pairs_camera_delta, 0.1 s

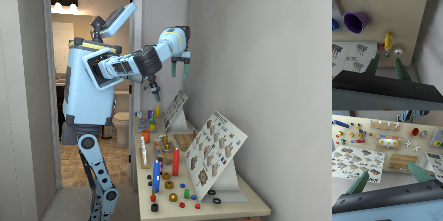R 67 -177 1173, -4 97 22, -46 -22 86, 110. L -69 -93 2055, 30 94 15, 19 -21 96, 44. Base. Camera 1317, 4 -97 -22

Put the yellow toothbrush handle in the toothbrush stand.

R: position x=+0 y=+0 z=+0 | L: position x=-1 y=+8 z=+0 | base forward=+0 left=+0 turn_left=+0.0
